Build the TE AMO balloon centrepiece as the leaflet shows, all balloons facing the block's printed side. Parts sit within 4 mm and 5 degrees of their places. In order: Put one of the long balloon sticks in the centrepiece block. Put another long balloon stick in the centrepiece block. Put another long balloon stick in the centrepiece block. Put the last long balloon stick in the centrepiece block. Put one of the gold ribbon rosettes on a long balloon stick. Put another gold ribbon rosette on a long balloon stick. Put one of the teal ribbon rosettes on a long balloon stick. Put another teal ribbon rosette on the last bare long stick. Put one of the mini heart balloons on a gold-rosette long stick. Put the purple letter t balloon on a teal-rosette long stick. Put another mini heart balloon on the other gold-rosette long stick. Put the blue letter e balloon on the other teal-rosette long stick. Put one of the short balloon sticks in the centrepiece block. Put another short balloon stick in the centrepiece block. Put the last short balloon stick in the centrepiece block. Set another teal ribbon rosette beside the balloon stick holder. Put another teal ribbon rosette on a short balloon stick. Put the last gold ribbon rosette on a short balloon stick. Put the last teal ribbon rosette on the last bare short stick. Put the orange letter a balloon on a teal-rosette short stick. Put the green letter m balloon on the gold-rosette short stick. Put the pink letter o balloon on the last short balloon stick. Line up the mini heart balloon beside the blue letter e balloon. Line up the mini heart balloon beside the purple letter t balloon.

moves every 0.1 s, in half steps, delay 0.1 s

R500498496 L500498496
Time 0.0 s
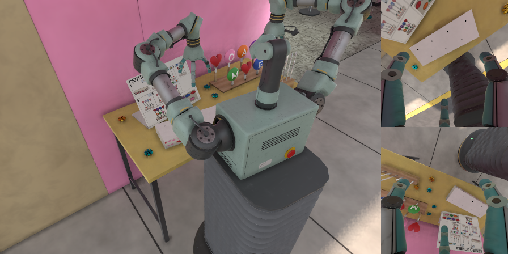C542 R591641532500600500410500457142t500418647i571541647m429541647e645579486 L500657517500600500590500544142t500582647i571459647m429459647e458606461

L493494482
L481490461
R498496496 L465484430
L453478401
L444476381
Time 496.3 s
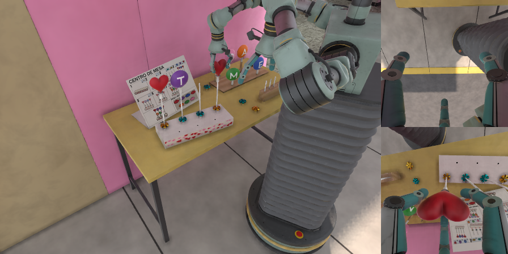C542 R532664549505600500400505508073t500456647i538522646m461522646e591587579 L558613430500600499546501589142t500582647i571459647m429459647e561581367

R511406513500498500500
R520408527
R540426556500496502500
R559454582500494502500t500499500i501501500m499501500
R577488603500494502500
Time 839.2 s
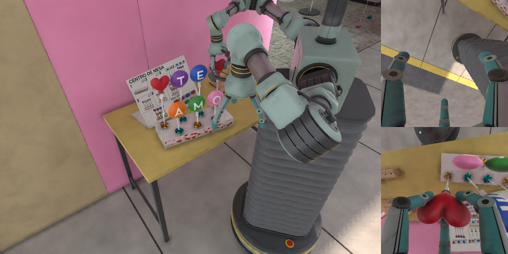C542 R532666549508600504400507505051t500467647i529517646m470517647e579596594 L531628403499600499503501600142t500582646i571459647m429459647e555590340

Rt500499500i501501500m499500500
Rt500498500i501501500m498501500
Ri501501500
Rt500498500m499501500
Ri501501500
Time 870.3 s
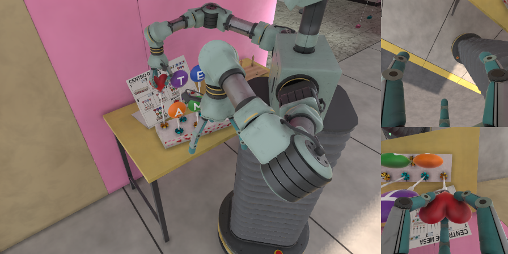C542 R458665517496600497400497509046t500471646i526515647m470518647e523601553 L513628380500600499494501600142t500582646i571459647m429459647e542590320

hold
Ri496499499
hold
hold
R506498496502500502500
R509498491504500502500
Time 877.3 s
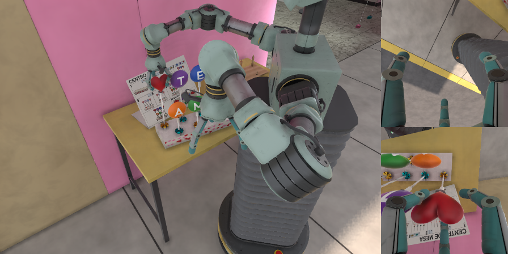C542 R456665515499600502401499510070t500457647i537521647m463521647e519601547 L513628380500600499494501600142t500582646i571459647m429459647e542590320

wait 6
R502498502t500502500i498499500m502499500
R500496500
hold
Rt500502499m502499499
Rt500502499i498499499m502499499
Ri498499500
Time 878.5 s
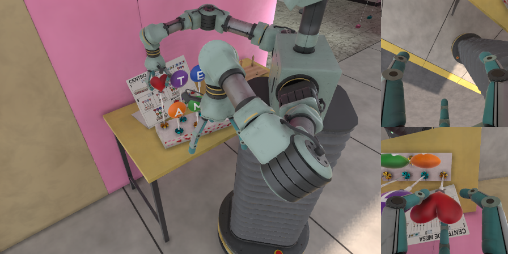C542 R456665515499600502401499510068t500459647i537521647m464521647e519601546 L513628380500600499494501600142t500582646i571459647m429459647e542590320

Rt500501500m501500500
Rm501500500
hold
Ri498499500
Rt500501500m501499500
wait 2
Rt500502500i499499500m502499500
Rt500501500i498499500m501500500
Rm501500500
Rt500501500m501499500
Rm501499500
Ri499499500
Ri498499500
Rt500502500i499500500m502499500
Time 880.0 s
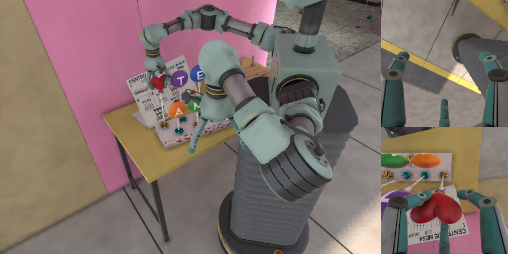C542 R456665515499600502401499510058t500462646i532518647m468519646e519601546 L513628380500600499494501600142t500582646i571459647m429459647e542590320

Rt500501500i499499500m501499500
Ri499499500
Rt500501500i498499500m501500500
Rm501500500
hold
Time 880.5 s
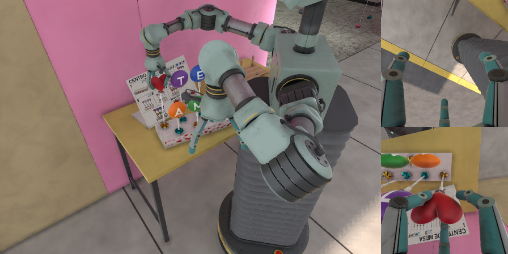C542 R456665515499600502401499510054t500464646i529517647m469518646e519601546 L513628380500600499494501600142t500582646i571459647m429459647e542590320

Ri499499500m501499500
hold
Rt500501500
Ri499500500
hold
hold
Ri499499500
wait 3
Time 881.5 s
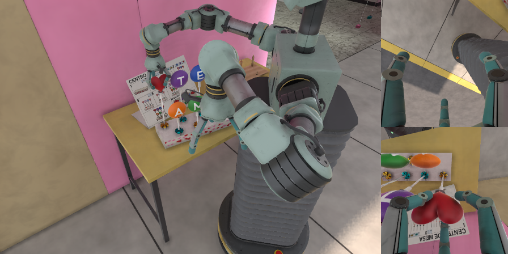C542 R456665515499600502401499510051t500465646i527515646m470517646e519601546 L513628380500600499494501600142t500582646i571459647m429459647e542590320

Rt500498500i503502500m499501500
Rt500496500i507504500m496502500
Rt500495500i507504500
Ri505503500
hold
R506498504498500500500
R509498507
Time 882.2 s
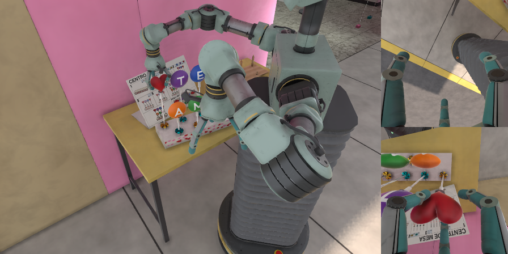C542 R456665515499600502401499510063t500460646i534519647m466519646e519601546 L513628380500600499494501600142t500582646i571459647m429459647e542590320

R513498509496500500500
R515498511494500502500
R517498511494502502500
R517498511494502500500
R515498509494502500500
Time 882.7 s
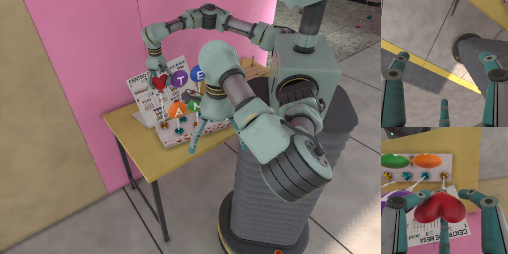C542 R457665516498600499401498510063t500460646i534520647m466520646e521601550 L513628380500600499494501600142t500582646i571459647m429459647e542590320

R509498507496500500500
hold
hold
R504498502
Rt500503500i498499500m502499500
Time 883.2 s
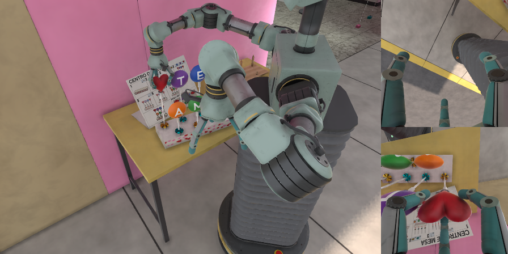C542 R459665517498600497401498511063t500460646i534520647m466519646e522601552 L513628380500600499494501600142t500582646i571459647m429459647e542590320

Ri495498499m504498499
Rt500502500i498499500m501499500
Rt500503500i496498500m503498500
Ri499499500m501499501
Rt500503499i496498499m504498499
Rt500503500i498499500m502499500
Rt500502500i497498500m503499500
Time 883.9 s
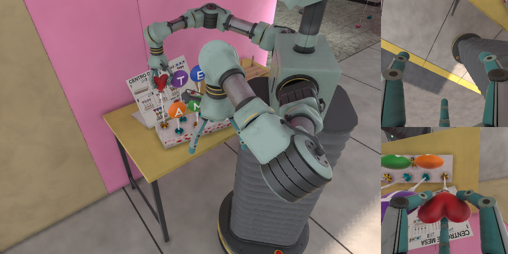C542 R459665517498600497401498511054t500465646i530517646m470517646e522601552 L513628380499600499494501600142t500582646i571459647m429459647e542590320

Rt500502500i497498500m503499500
Rt500503499i496498499m504498499
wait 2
Rm504498499
Rt500502500
hold
Rm504497499
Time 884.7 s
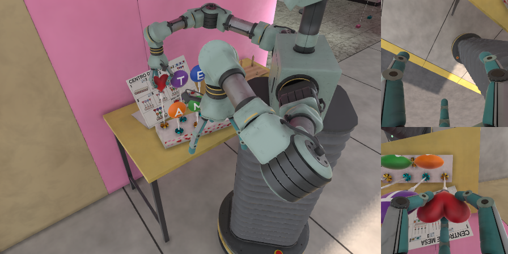C542 R459665517498600497401499511049t500467646i528516646m471517646e522601552 L513628380500600499494501600142t500582646i571459647m429459647e542590320

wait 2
R500498500
R498498498502500498500
R498498498502502496500
R496498498504502496500
R496496498502502496500
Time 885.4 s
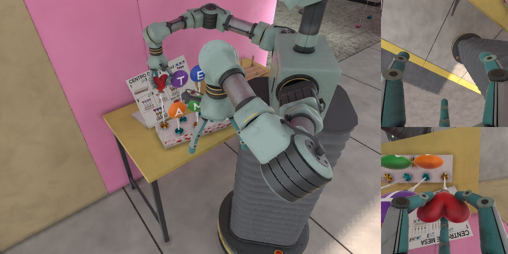C542 R458665517499600497401500511049t500467646i528516646m471516646e521601551 L513628380499600499494501600142t500582646i571459647m429459647e542590320

R496496496502500496500
R498496498502500496500
R496498498504500496500
R496498498
R496498498502502496500
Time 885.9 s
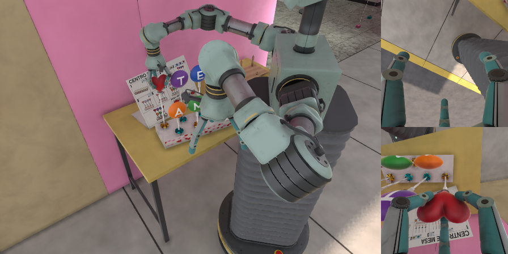C542 R457665516502600499401503512049t500467646i528516646m471516646e519601547 L513628380500600499494501600142t500582646i571459647m429459647e542590320

R498498498
hold
hold
hold
hold
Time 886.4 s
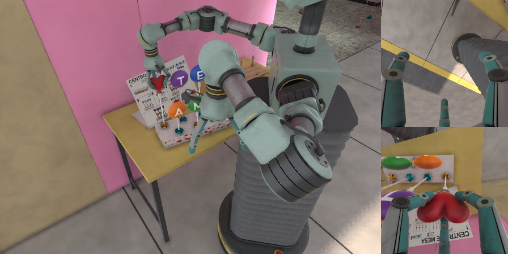C542 R456665515504600500401504513049t500467646i527516646m471516646e518602544 L513628380500600499494501600142t500582646i571459647m429459647e542590320

R502498502502500500500
R502498500
R502498500504500498500
R502498500
R502498500502500498500
hold
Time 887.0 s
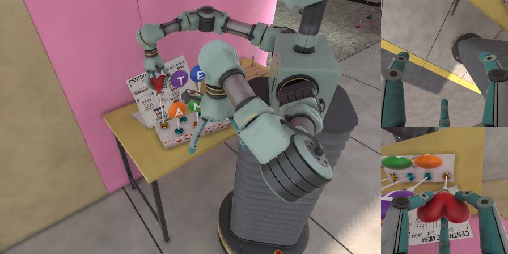C542 R456665515505600502401505513049t500467646i527516646m471516646e517602543 L513628380500600499494501600142t500582646i571459647m429459647e542590320

hold
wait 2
Rt500501500i499500500m502499500
Rt500499500i500500501m501500500
Rt500498500i501501500m499501500
Rt500498500i502501500m498501500
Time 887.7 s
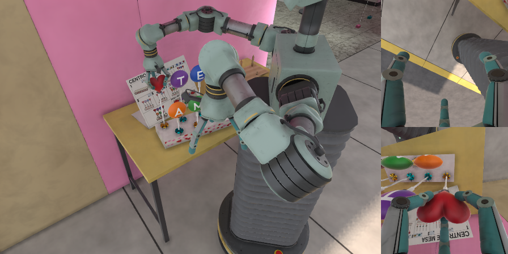C542 R455665515506600502401506513050t500467646i528516646m471517646e517602542 L513628380499600499494501600142t500582646i571459647m429459647e542590320

hold
hold
Rt500498500i503502500m498501500
hold
Rt500498500i503502500
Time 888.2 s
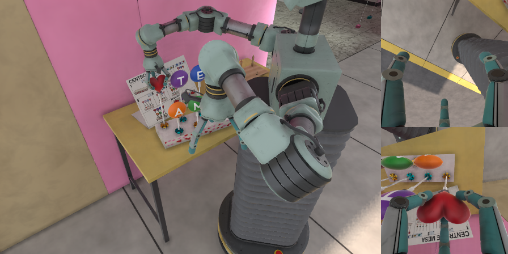C542 R455665515506600502401506513055t500464646i530517646m469518646e517602542 L513628380500600499494501600142t500582646i571459647m429459647e542590320

Rm499501500
Rt500496500i504502500m497502500
Rm497502500
hold
hold
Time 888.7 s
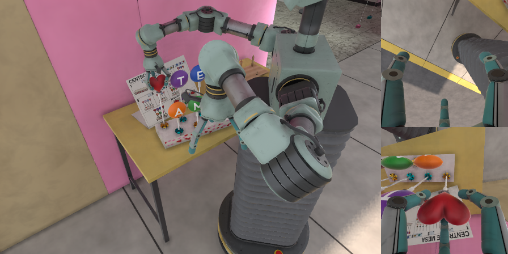C542 R455665515506600502401506513063t500460646i535520646m466520646e517602542 L513628380500600499494501600142t500582646i571459647m429459647e542590320

Rt500496500i503502500m496502500
hold
hold
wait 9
R504496504498498500500t500502500i497498500m503498500
R504496506496498502500t500504500i495497500m505497500
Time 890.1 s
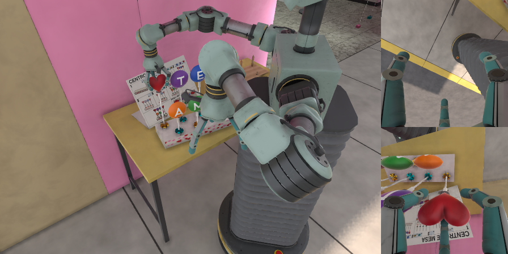C542 R455665515506600502401506513072t500456646i538522646m462522646e517602542 L513628380500600499494501600142t500582646i571459647m429459647e542590320

R505496508494498502500t500501500i498499500m502499500
R505498508494498504500t500504500i496498500m504498500
R505496508492498505500t500501500i499499500m502499500
R505496508t500504499i496498499m505498499
Rt500501500i501501500m499501500
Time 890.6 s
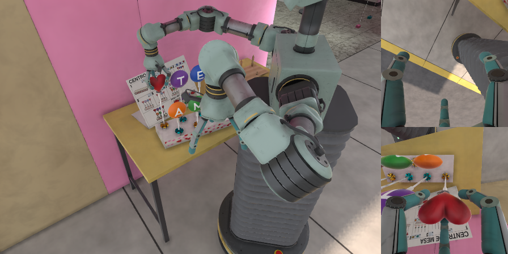C542 R456665516504600499401504511063t500460646i534519646m466519646e518602545 L513628380500600499494501600142t500582646i571459647m429459647e542590320

hold
R504498502498500500500t500499501
Rt500503500i498499500m502498500
Ri496498500m504497500
Rt500503500i498499500m502498500
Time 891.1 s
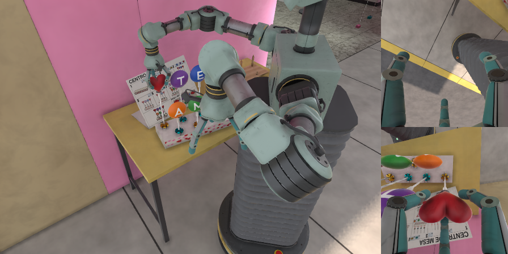C542 R456665516503600497401504511063t500461647i534520646m466520646e519602547 L513628380500600499494501600142t500582646i571459647m429459647e542590320

R502496502t500503500i497498500m503498500
Rt500504499i496498499m504498499
Rt500501500i500499500m501500500
Rt500503499i497498499m504498499
Ri497498500
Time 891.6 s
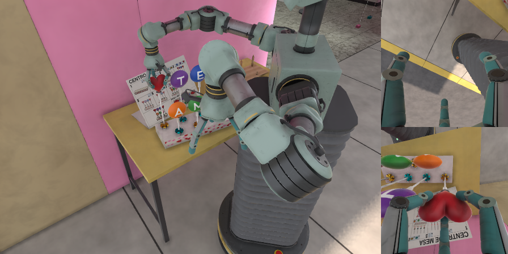C542 R456665516504600496401504511052t500466646i530517646m470517646e519602546 L513628380500600499494501600142t500582646i571459647m429459647e542590320

R504498502
Rt500502500
hold
hold
Rm503498500
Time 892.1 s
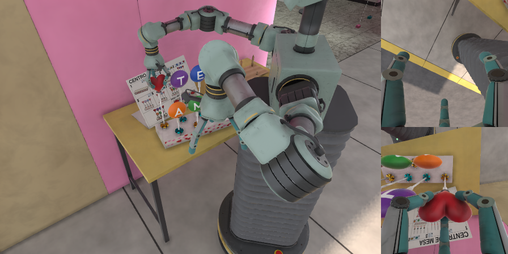C542 R456665516503600497401504511050t500467646i529516646m471516646e519602546 L513628380500600499494501600142t500582646i571459647m429459647e542590320

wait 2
R508498499500498504500m503498499
R514498497502498506500
R518498495504498506500
R518498495504500506500
R518498493504500506500
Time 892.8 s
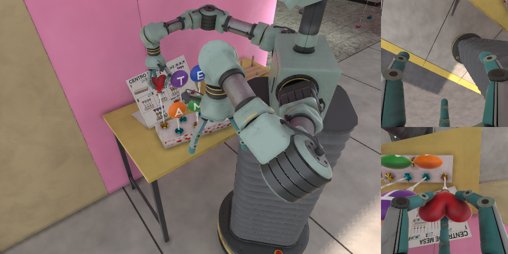C542 R457665516501600498400501510050t500467646i529516646m472516646e520602548 L513628380500600499494501600142t500582646i571459647m429459647e542590320

R518498493504498506500
R520498495504498506500
R518498497502498506500
R516498497i497500499
R510498499
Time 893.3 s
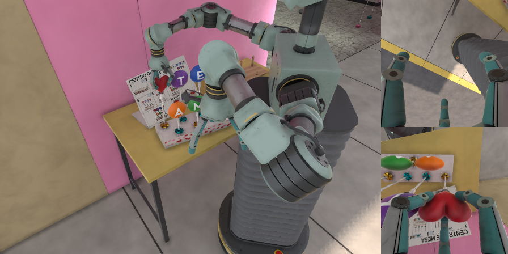C542 R460665514497600501400497509050t500467646i529516646m472516646e522600551 L513628380500600499494501600142t500582646i571459647m429459647e542590320

hold
hold
Ri498499500
hold
hold
R500498502
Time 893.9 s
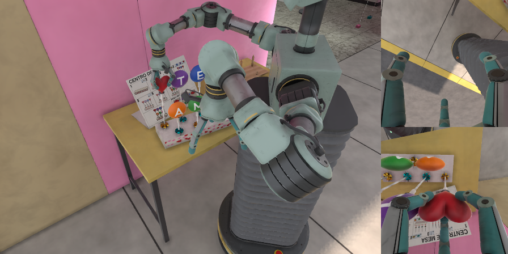C542 R460665514496600501400496509050t500467646i528516646m471516646e522600551 L513628380500600499494501600142t500582646i571459647m429459647e542590320

R498498502502500498500
R496498502502500496500
R494498502502500494500
R494498502
R494498502502500496500
